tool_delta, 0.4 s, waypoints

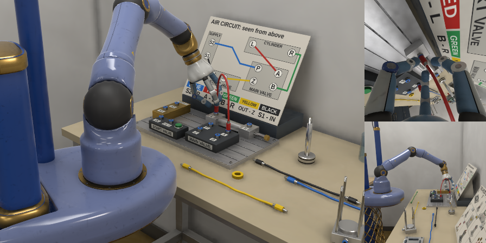R 104 639 1653, 45 89 -10, 86 -46 -24, 26, tips 0 -21 147, 18 11 146, -19 11 146. Base. Camera 731, 0 40 92, 100 0 0

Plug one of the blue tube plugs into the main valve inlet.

R457511428511498505497t500502499i498498499m502499500
